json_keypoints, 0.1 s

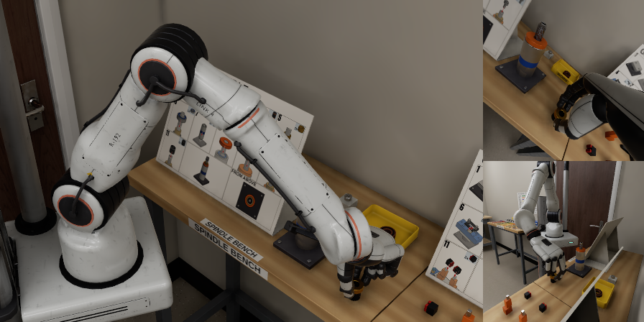R 555 -182 42, 3 3 -100, 80 60 4, 27, tips 22 41 177, 34 90 177, 9 89 178, -14 57 86, -30 57 78. Base. Camera 23 -1036 1078, 25 76 -60, 95 -31 1
{"arm": {"points": [551.8, -184.7, 161.5, 536.0, -195.6, 40.8, 573.7, -167.5, 42.5], "thumb": [22.2, 41.1, 176.5], "index": [33.9, 89.8, 177.3], "middle": [9.3, 89.4, 178.1], "ring": [-13.8, 57.2, 86.0], "little": [-29.8, 56.7, 77.6]}, "base": [0.0, 0.0, 0.000]}

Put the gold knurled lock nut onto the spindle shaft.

{"arm": {"points": [551.9, -184.5, 161.4, 542.0, -190.9, 40.9, 567.8, -171.7, 42.1], "thumb": [22.7, 53.1, 173.9], "index": [33.2, 85.3, 175.9], "middle": [9.0, 82.5, 175.8], "ring": [-13.8, 58.0, 83.1], "little": [-29.6, 57.4, 75.4]}, "base": [-0.2, 0.1, 0.000]}
